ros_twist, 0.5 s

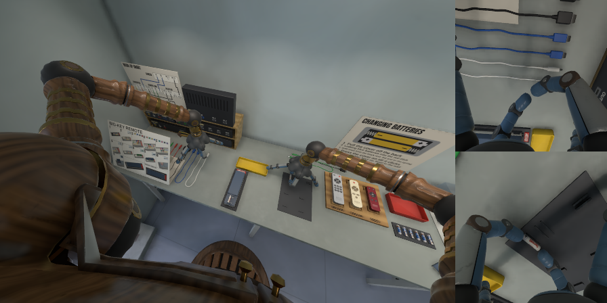R 660 -181 13, 0 8 -100, -100 1 0, 42, tips 0 -31 163, 146 0 157, 0 31 163, -146 0 157. L 594 382 78, -1 0 -100, 64 77 -1, 7, tips 0 13 163, 146 0 158, 0 -13 163, -146 0 158. Base. Head 20 52. Camera 109 27 839, 58 21 -79, 34 -94 0

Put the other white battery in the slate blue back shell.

right_twist: {linear: {x: 0.000, y: 0.000, z: 0.000}, angular: {x: 0.00, y: 0.00, z: 0.00}}
right_gripper: {position: 0.030}
right_thumb: {thumb_x: 0.000, thumb_y: 0.015, thumb_z: 0.000}
right_index: {index_x: 0.000, index_y: 0.000, index_z: 0.000}
right_middle: {middle_x: 0.000, middle_y: -0.014, middle_z: 0.001}
right_ring: {ring_x: 0.000, ring_y: 0.000, ring_z: 0.000}
left_twist: {linear: {x: 0.000, y: 0.000, z: 0.000}, angular: {x: 0.00, y: 0.00, z: 0.00}}
left_gripper: {position: 0.007}
left_thumb: {thumb_x: 0.000, thumb_y: 0.000, thumb_z: 0.000}
left_index: {index_x: 0.000, index_y: 0.000, index_z: 0.000}
left_middle: {middle_x: 0.000, middle_y: 0.000, middle_z: 0.000}
left_ring: {ring_x: 0.000, ring_y: 0.000, ring_z: 0.000}
cmd_vel: {linear: {x: 0.000, y: 0.000}, angular: {z: 0.000}}
head: {pan: 0.00, tilt: 0.00}
